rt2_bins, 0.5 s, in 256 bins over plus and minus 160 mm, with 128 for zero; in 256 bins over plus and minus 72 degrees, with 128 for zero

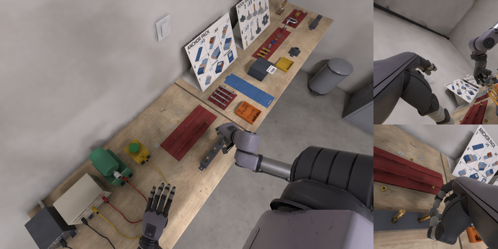R 255 -405 902, -4 -2 -100, 87 -50 -2, 9, tips 15 28 109, 22 60 109, 5 45 65, -12 42 58, -27 39 53. L 275 -42 994, 31 -85 -43, -15 40 -91, 96, tips 15 12 123, 26 -105 124, 5 -106 125, -16 -106 122, -40 -102 103. Base. Head -52 63. Camera 199 -50 1669, 28 -36 -89, -78 -62 0

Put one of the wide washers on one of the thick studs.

0 128 128 123 128 128 128 255 128 128 127 128 128 129 128 128 128 128 128 128 128 128 128 128 128 128 128 128 128 0 128 128 128 128 128 128 128 128 128 128 128 128 128 128 128 128 128 128 128 128
